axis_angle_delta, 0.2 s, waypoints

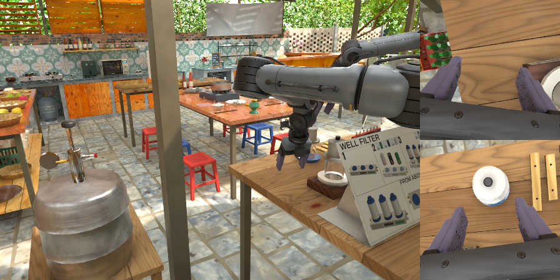R 686 -170 1044, 40 5 -92, 12 -99 0, 70. L 527 118 906, 33 -9 -94, -25 -97 0, 80. Base. Camera -286 798 1354, 87 -38 -32, -41 -91 -3

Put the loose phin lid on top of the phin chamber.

right position: -3.4 -0.4 2.4; rotation: 0.14 0.99 0.08 0.3
left position: 0.0 0.0 0.0
base: 0.0 0.0 0.0
